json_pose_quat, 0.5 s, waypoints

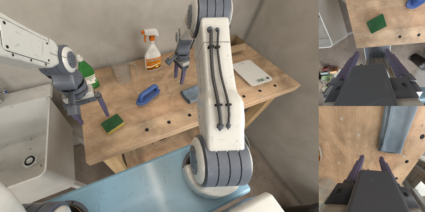R 768 -355 974, 0 0 -100, -99 -15 0, 47. L 588 84 1097, 0 0 -100, 0 -100 0, 80. Camera 229 -27 1555, 56 -22 -80, -37 -93 0
{"right": {"position": [0.768, -0.355, 0.974], "rotation": [0.001, 0.758, -0.652, 0.001], "gripper": 0.047}, "left": {"position": [0.588, 0.084, 1.097], "rotation": [0.002, 1.000, 0.000, 0.000], "gripper": 0.080}}

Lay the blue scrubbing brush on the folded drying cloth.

{"right": {"position": [0.768, -0.244, 1.007], "rotation": [0.003, 0.812, -0.584, -0.001], "gripper": 0.065}, "left": {"position": [0.587, 0.086, 1.097], "rotation": [0.000, 1.000, 0.000, 0.000]}}
